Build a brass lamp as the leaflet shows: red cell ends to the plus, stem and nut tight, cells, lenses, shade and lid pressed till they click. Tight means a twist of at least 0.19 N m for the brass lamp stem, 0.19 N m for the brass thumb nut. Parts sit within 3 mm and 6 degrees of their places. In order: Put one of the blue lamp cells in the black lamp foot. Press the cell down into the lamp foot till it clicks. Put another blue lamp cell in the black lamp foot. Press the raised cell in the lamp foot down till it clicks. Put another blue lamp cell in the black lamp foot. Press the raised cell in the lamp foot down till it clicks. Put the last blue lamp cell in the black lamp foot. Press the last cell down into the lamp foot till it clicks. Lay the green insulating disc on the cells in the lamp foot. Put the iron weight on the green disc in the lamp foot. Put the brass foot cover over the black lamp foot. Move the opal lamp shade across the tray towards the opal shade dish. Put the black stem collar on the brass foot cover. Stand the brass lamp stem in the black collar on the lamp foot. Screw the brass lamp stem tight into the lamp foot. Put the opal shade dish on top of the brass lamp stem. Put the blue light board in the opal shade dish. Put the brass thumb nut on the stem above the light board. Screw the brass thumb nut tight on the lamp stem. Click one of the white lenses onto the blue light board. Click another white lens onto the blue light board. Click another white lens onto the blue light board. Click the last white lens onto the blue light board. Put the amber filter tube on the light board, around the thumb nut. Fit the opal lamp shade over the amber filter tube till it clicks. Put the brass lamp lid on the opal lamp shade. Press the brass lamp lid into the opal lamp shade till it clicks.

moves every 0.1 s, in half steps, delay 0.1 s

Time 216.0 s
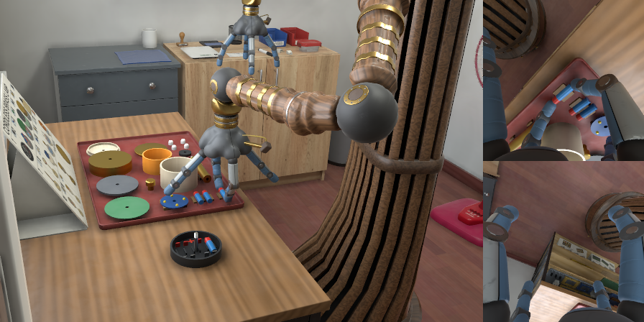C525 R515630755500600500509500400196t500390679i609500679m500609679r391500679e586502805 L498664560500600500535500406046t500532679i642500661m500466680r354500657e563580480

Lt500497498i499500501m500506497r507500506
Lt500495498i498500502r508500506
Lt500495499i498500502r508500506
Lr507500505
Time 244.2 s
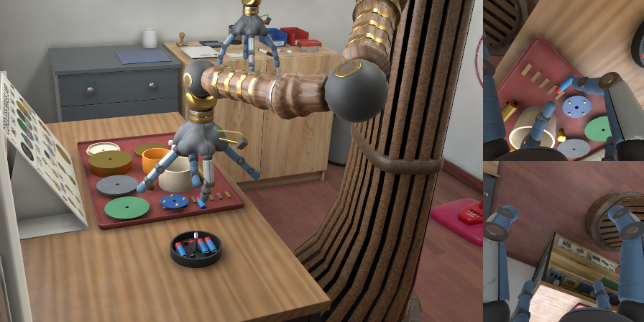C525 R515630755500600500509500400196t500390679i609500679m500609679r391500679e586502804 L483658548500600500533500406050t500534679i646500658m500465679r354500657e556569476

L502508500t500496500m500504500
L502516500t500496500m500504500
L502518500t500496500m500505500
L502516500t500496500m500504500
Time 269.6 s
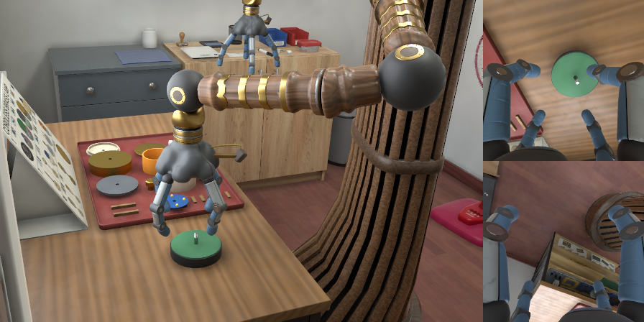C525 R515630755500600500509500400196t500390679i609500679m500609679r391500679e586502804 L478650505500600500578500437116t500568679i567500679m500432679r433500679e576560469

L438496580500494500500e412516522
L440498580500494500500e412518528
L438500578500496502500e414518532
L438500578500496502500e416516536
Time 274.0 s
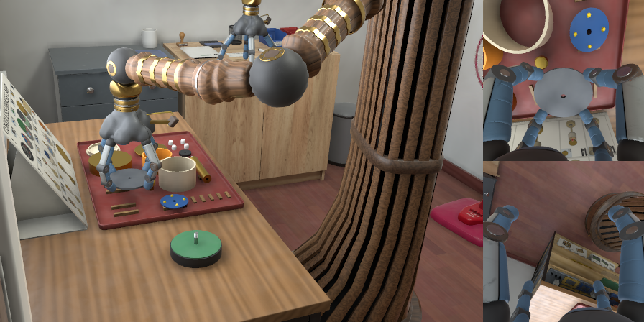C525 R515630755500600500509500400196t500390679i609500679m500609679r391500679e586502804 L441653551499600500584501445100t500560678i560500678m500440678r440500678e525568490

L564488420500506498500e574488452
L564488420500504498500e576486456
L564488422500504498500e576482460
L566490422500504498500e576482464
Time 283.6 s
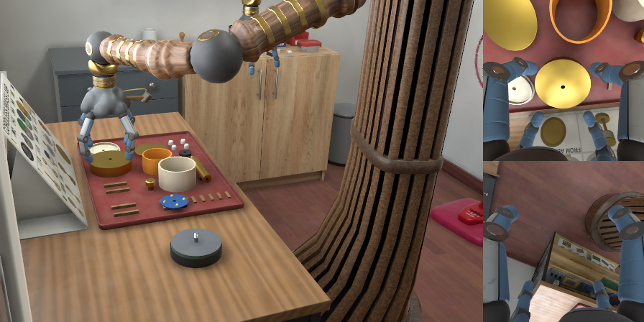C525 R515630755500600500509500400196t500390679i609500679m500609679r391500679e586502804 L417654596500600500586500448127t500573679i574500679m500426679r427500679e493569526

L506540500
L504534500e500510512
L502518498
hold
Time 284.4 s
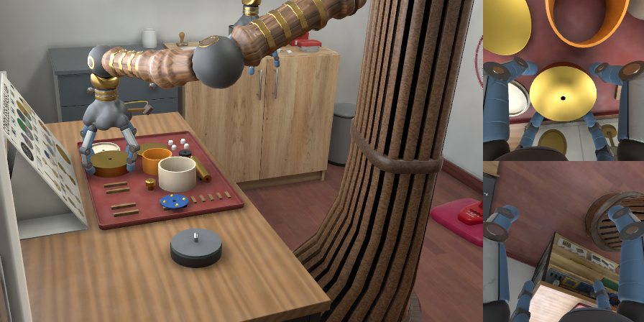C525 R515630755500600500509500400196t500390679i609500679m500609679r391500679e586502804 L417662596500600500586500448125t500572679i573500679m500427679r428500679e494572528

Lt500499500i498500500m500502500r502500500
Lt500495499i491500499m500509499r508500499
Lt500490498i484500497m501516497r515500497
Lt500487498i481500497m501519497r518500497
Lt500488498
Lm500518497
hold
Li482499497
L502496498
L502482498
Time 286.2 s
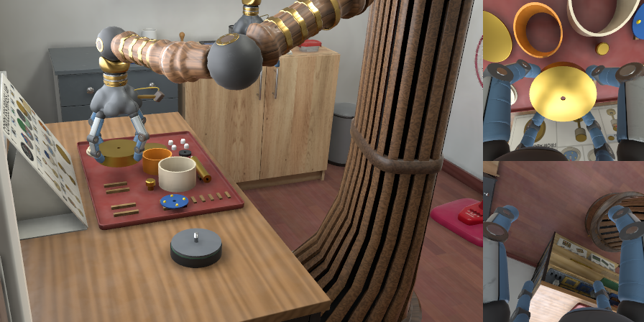C525 R515630755500600500509500400196t500390679i609500679m500609679r391500679e586502804 L428647580499600500584501446113t500566679i567500679m500433679r434500678e505567508

L558496414500504498500
L558496414500504498500
L558496414500504498500e566492444
L558496414500504498500e568488446
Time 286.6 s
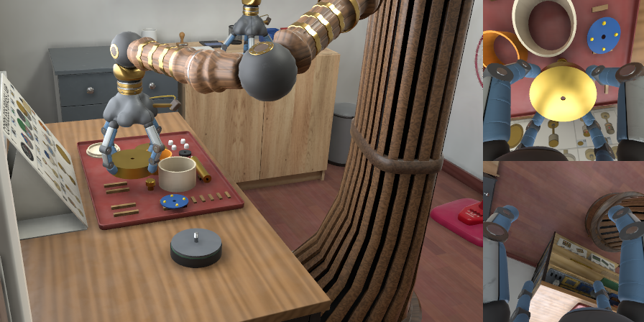C525 R515630755500600500509500400196t500390679i609500679m500609679r391500679e586502804 L441646561499600500582501443113t500566679i567500679m500433678r434500678e520567493

L556494416500504498500e570490450
L556494416e572490454
L558494416500502498500e574486456
L558494416500504498500e576484460
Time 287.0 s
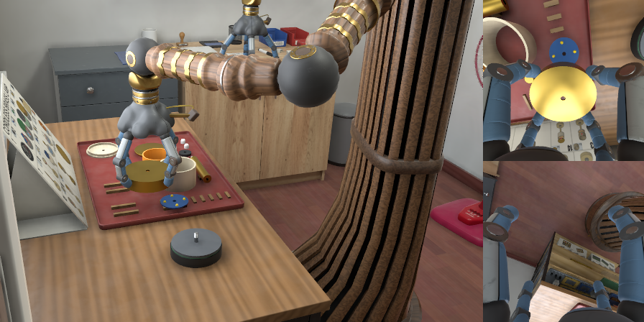C525 R515630755500600500509500400196t500390679i609500679m500609679r391500679e586502804 L453645543499600500581501441113t500566679i567500679m500433678r434500678e538565481

L558496416500504498500e576484464
L558494416500504498500
L558494416498504500500
L556494416498504500500
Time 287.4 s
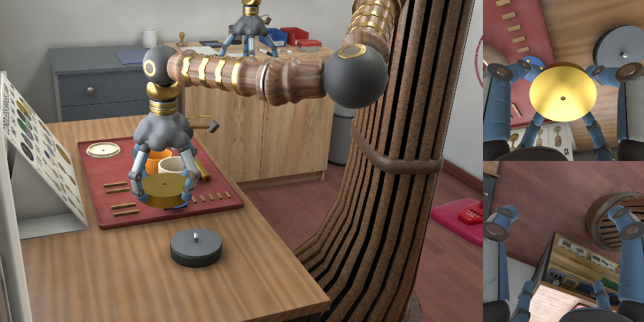C525 R515630755500600500509500400196t500390679i609500679m500609679r391500679e586502804 L466645524500600501579500439113t500566679i567500679m500433678r434500678e556561473

L556496416e574478480
L556500420500502498500e572480484
L554506424500504498500e568486488
L542514440e550494494
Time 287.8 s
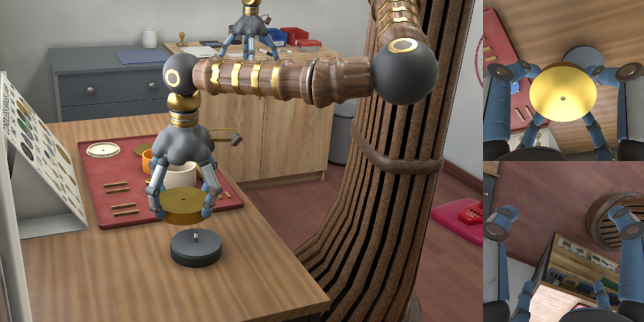C525 R515630755500600500509500400196t500390679i609500679m500609679r391500679e586502804 L478644506500600500577500437113t500566679i567500679m500433678r434500678e575558468

L524524462e528504500
L512524484
L504512496
hold
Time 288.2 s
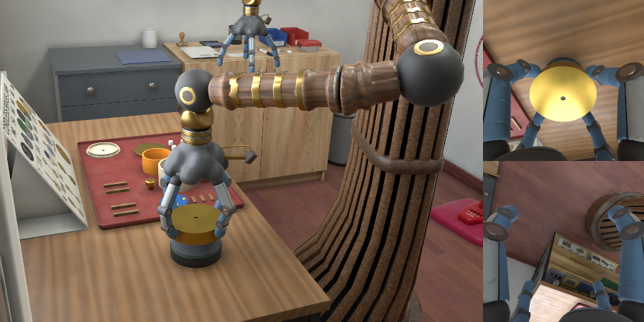C525 R515630755500600500509500400196t500390679i609500679m500609679r391500679e586502805 L485649497500600501577500436113t500566679i567500678m500433678r434500678e583558468

hold
hold
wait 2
L502496502
hold
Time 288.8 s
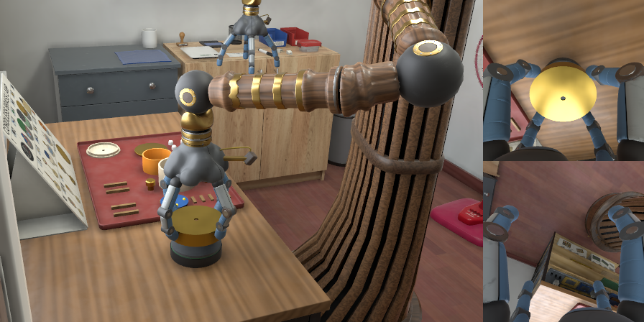C525 R515630755500600500509500400196t500390679i609500679m500609679r391500679e586502805 L485649497500600500577500436113t500566679i567500678m500433678r434500678e582558468

hold
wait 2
L502500500
L502502500
L502506500
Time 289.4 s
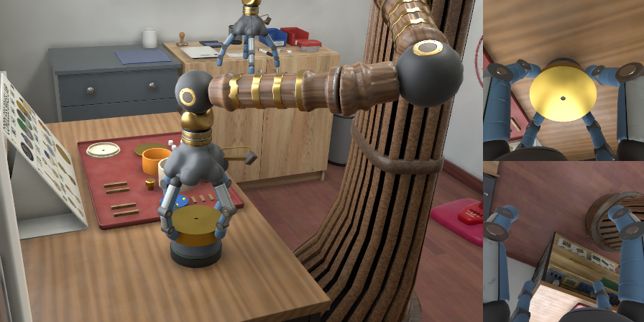C525 R515630755500600500509500400196t500390679i609500679m500609679r391500679e586502805 L485649497500600500577500436113t500566679i567500678m500433678r434500678e582558468

L502508500
L502508502
L502508502
L502510500
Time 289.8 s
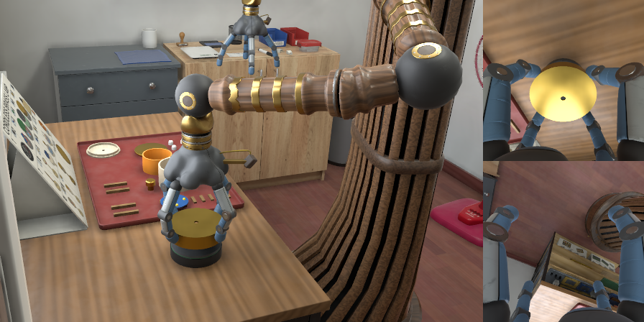C525 R515630755500600500509500400196t500390679i609500679m500609679r391500679e586502805 L485651497500600500577500436113t500566679i567500678m500433678r434500678e582559468

L502510500
L502508500
L502508500
L502508500
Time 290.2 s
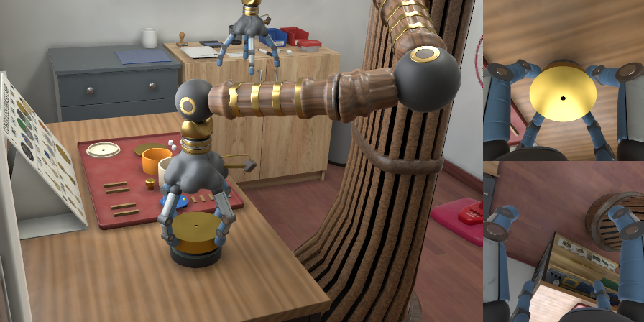C525 R515630755500600500509500400196t500390679i609500679m500609679r391500679e586502805 L485654497500600500577500436113t500566679i567500678m500433678r434500678e582561469

L502510500
L502510500
L502508500
L502508500
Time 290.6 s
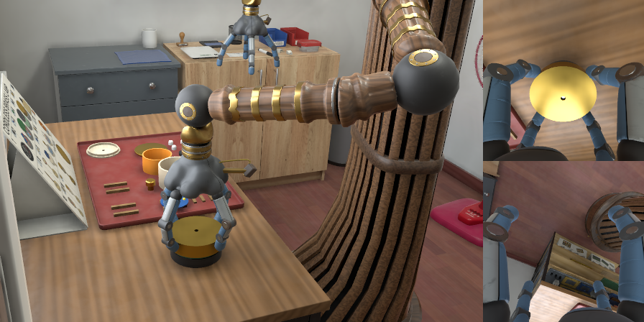C525 R515630755500600500509500400196t500390679i609500679m500609679r391500679e586502805 L485656497500600500577500436113t500566679i567500678m500433678r434500678e582562469

L502508502
L502510502
L502510500
L502510500
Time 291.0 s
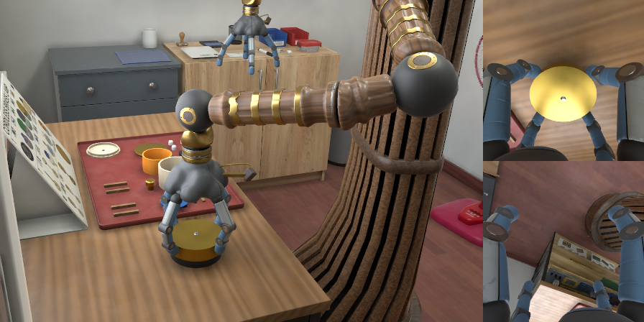C525 R515630755500600500509500400196t500390679i609500679m500609679r391500679e586502805 L485659497500600500577500436113t500566679i567500678m500433678r434500678e582563470

L502508500
L502508500
L502508500
L502510500
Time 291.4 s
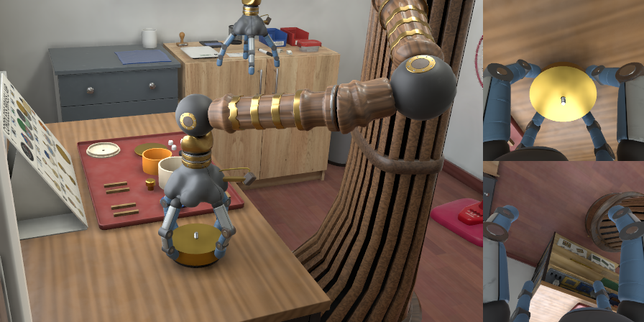C525 R515630755500600500509500400196t500390679i609500679m500609679r391500679e586502805 L485661497500600500577500436113t500566679i567500678m500433678r434500678e582565470

L502506500
hold
L502500502
hold
hold
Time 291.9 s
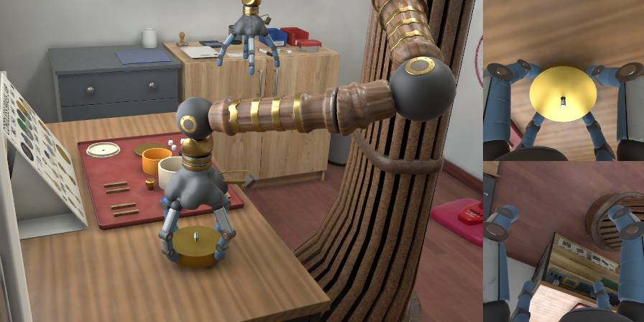C525 R515630755500600500509500400196t500390679i609500679m500609679r391500679e586502805 L485663497500600500577500436113t500566679i567500678m500433678r434500678e582565470

L502500500t500491498i486500498m500514498r514500498
Lt500496500i495500500m500505500r505500500
Lt500501500i501500500m500499500r499500500
Lt500501500i501500500m500499500r499500500
Lt500502500i502500500m500499500r499500500
Lt500502500i502500500m500498500r498500500
Lt500505500i505500500m500495500r495500500
Lt500506500i506500500m500493500r493500500
Lm500496500r495500500
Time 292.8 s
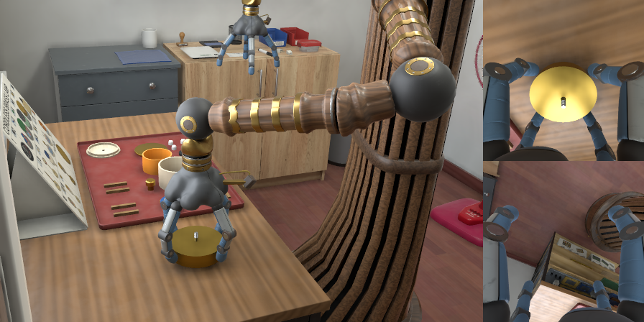C525 R515630755500600500509500400196t500390679i609500679m500609679r391500679e586502805 L485663497500600500577500436123t500571679i572501679m500428679r429500679e582566471

hold
hold
hold
L500476504t500495500i495499500m500505500r505500500
L498452512e494474490
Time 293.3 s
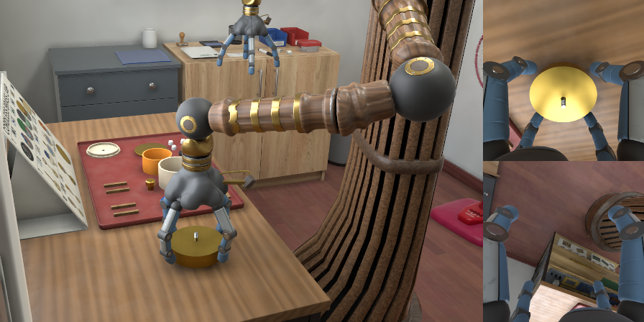C525 R515630755500600500509500400196t500390679i609500679m500609679r391500679e586502805 L485662497500600500577500436129t500574679i575501679m500426679r426500679e582566470

L494444540500498500500t500495500i495500500m500505500r505500500e482476492
L486448570500494500500t500495500i495500500m500505500r505500500e468490498
L482460590500492500500t500495500i495500500m500505500r505500500e454502504
L480474598500494500500t500498500i497500500m500503500r503500500
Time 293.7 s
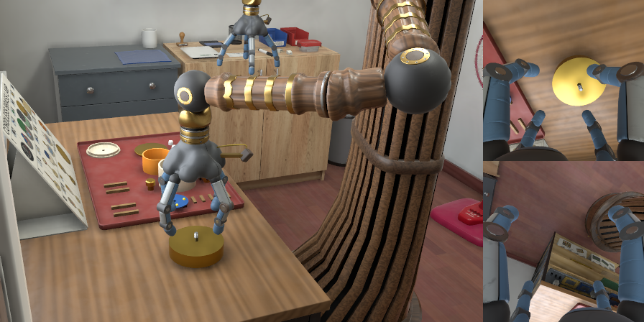C525 R515630755500600500509500400196t500390679i609500679m500609679r391500679e586502804 L482651508500600500579500438115t500567679i568500679m500432679r432500679e578562469

L480480600500494500500t500492499i487500499m500513499r513500499
L480484602502492500500t500498500i497500500m500503500r503500500
L480484602502492500500t500501500i501500500m500499500r499500500e428520522
L480484602502492500500e424518526
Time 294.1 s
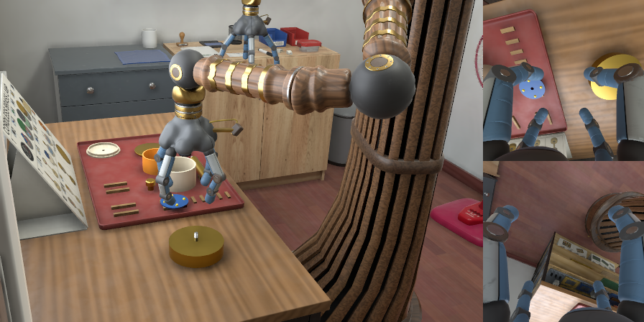C525 R515630755500600500509500400196t500390679i609500679m500609679r391500679e586502804 L477647530500600500582500443103t500562678i561500678m500439678r439500678e566566472

L480484602500494500500e422520532
L480486602500494500500e420522536
L480486602502492500500e422522540
L480486600502492500500e422520546
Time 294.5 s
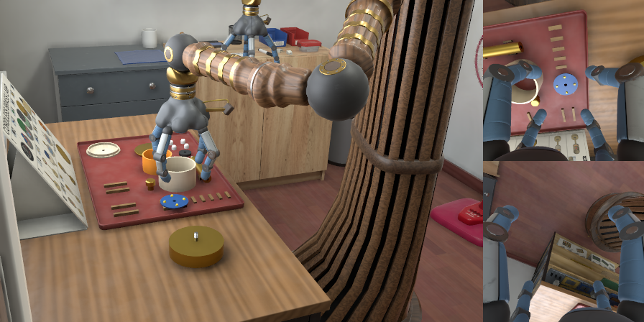C525 R515630755500600500509500400196t500390679i609500679m500609679r391500679e586502804 L472643553500600500585500448109t500565678i564500679m500436678r436500678e548570479

L482492596500494500500e424520550
L484502590500494502500e432522550
L488516562
L496526532
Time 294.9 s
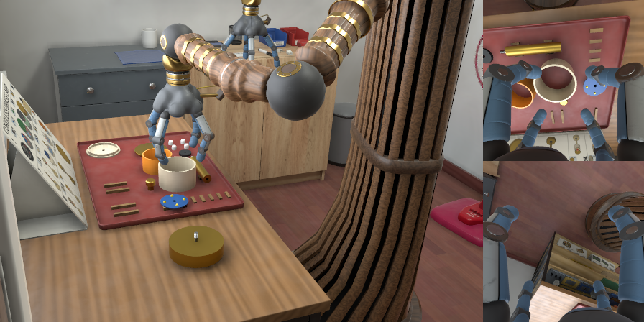C525 R515630755500600500509500400196t500390679i609500679m500609679r391500679e586502804 L467643574500600499588500452109t500565678i565500679m500436678r436500678e531574489

L500518510502500500500
L502506500
hold
hold
